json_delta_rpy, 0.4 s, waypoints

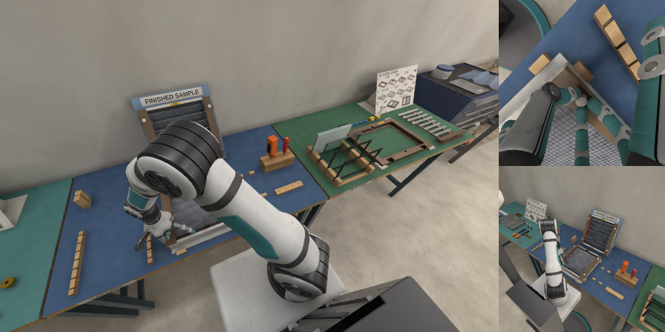R 412 361 68, 0 0 -100, 100 -9 0, 16, tips 0 -16 146, 106 -34 135, 10 12 146, -10 13 146, -106 -34 135. Base. Camera 12 158 845, 59 -26 -76, -40 -92 0

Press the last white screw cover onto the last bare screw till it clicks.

{"arm": {"grip": 0.14, "thumb": {"thumb_x": 0.0, "thumb_y": -2.7, "thumb_z": 0.1}, "index": {"index_x": 5.5, "index_y": -2.2, "index_z": -5.4}, "middle": {"middle_x": 1.5, "middle_y": 3.2, "middle_z": 0.0}, "ring": {"ring_x": -1.0, "ring_y": 2.0, "ring_z": 0.0}, "little": {"little_x": -5.0, "little_y": -2.0, "little_z": -3.0}}, "base": {"forward": -0.4, "left": -0.7, "turn_left": 0.0}}
